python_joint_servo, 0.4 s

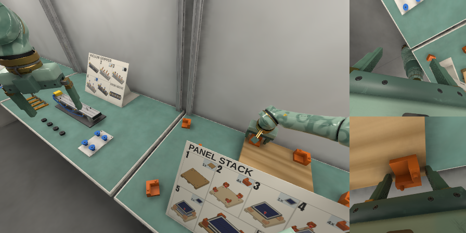R joints 63 68 -87 78 -133 64 -129, 466 -549 49, 21 -24 -95, 73 68 -1, 76. L joints 114 36 -101 81 144 -115 82, 522 225 363, 0 0 -100, 0 -100 0, 110. Torso joints 433. Base. Camera 119 -22 618, 72 -20 -66, -26 -96 0
right.servo_j([1.099, 1.183, -1.527, 1.356, -2.329, 1.117, -2.245])
right.gripper.move(0.076)
left.servo_j([1.986, 0.635, -1.758, 1.416, 2.513, -2.009, 1.432])
left.gripper.move(0.110)
torso.move(0.433)
base.move(0.000, 0.000, 0.000)

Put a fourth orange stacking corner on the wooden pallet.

right.servo_j([1.156, 1.225, -1.522, 1.425, -2.347, 1.203, -2.265])
left.servo_j([1.986, 0.636, -1.758, 1.417, 2.513, -2.008, 1.432])
